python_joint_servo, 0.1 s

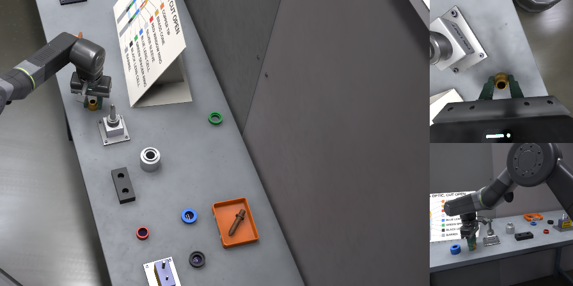R joints -52 55 49 0 75 -23, 524 478 15, 0 0 -100, -97 26 0, 30. Torso joints 334. Camera 510 -647 1582, 19 51 -84, 98 -18 12
arm.servo_j([-0.899, 0.966, 0.863, -0.003, 1.311, -0.410])
arm.gripper.move(0.030)
torso.move(0.334)

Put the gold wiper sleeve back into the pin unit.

arm.servo_j([-0.899, 0.964, 0.859, -0.003, 1.318, -0.410])
arm.gripper.move(0.000)
